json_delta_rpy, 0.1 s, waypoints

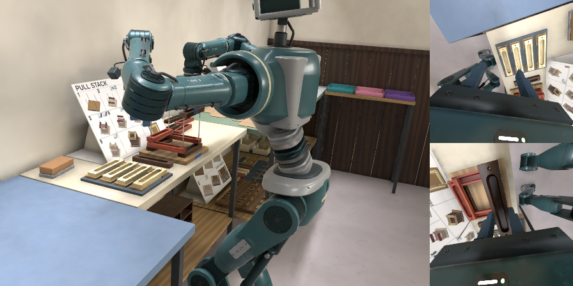R 351 -15 186, 1 0 -100, -99 -14 -1, 30. L 290 330 225, 0 0 -100, 93 -37 0, 66. Base. Camera -401 1114 493, 47 -83 -30, -86 -51 6

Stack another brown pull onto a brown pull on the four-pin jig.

{"right": {"position": {"x": -0.2, "y": 0.4, "z": -24.3}, "rotation": {"roll": 0.2, "pitch": 0.1, "yaw": -0.1}, "grip": 0.18}, "left": {"position": {"x": 0.8, "y": 0.1, "z": -0.5}}, "base": {"forward": 0.0, "left": 0.1, "turn_left": 0.0}}
